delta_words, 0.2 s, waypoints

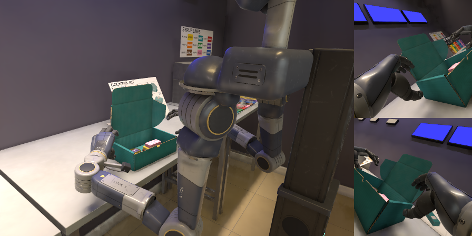R -2 370 1021, -85 52 -9, -51 -86 -5, 70, tips 15 4 124, 21 89 125, 4 89 125, -13 91 122, -28 92 108. L -227 376 783, 1 52 85, 3 85 -52, 69, tips 15 -5 124, 21 -89 126, 4 -89 125, -13 -89 122, -28 -91 109. Base. Camera 1368, 1 31 95, 100 -4 0

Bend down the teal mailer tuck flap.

R right 7 up 18 near 8 cw 2 tipright 2 open 1t500500500i500501500m500500500r500499499l500500500 L left 13 up 9 near 7 tipnear 2 cw 2 tipright 6 close 5t500497500i500501500m500502500r500501500l500501500 B500500500
